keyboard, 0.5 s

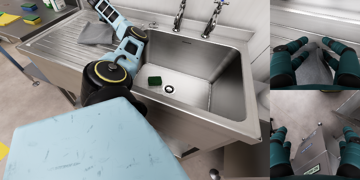R 427 268 -177, 0 100 0, -34 0 94, 112, tips 19 -66 131, 19 66 131, -19 66 131, -19 -66 131. L -161 352 825, 7 67 74, 99 7 -15, 27, tips 19 22 131, 19 -22 131, -19 -22 131, -19 22 131. Camera 1301, 0 80 59, 100 0 0

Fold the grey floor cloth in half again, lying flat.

L> a8 r21 s8 k1 q2 l1 z16 thumb 0 5 0 index 0 -5 0 middle 0 -6 0 ring 0 5 0
